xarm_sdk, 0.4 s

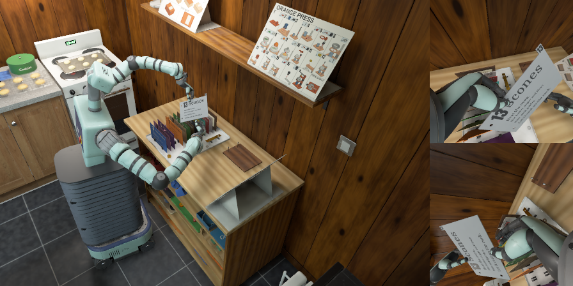R 582 -165 259, 11 93 35, 76 15 -63, 17, tips 12 24 105, 18 54 105, 3 54 105. L 593 -23 319, -24 -67 -70, -81 -25 53, 0, tips 13 -36 104, 17 -45 105, 4 -44 105. Base. Camera -42 -1529 1391, 36 67 -65, 89 -45 3
right.set_servo_cartesian([581.7, -165.1, 258.5, -60.8, -43.6, -27.8])
right.set_gripper_position(184)
right.move_thumb(12.4, 24.1, 104.5)
right.move_index(17.7, 54.4, 105.3)
right.move_middle(3.5, 54.0, 105.5)
left.set_servo_cartesian([592.7, -22.5, 319.2, 143.0, -29.2, -52.7])
left.set_gripper_position(0)
left.move_thumb(13.0, -36.3, 104.1)
left.move_index(17.3, -45.0, 105.0)
left.move_middle(3.9, -44.5, 104.6)
base.move(0.0, 0.0, 0.0)

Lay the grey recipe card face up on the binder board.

right.set_servo_cartesian([584.4, -131.9, 259.4, -56.3, -38.2, -30.6])
right.set_gripper_position(39)
right.move_thumb(14.0, 35.7, 101.6)
right.move_index(17.7, 46.4, 103.0)
right.move_middle(3.5, 48.7, 103.6)
left.set_servo_cartesian([593.1, -22.3, 319.2, 142.9, -29.2, -52.7])
left.move_thumb(15.1, -63.3, 89.1)
left.move_index(16.1, -26.1, 95.0)
left.move_middle(4.1, -35.0, 99.6)
base.move(-0.1, -0.1, 0.0)
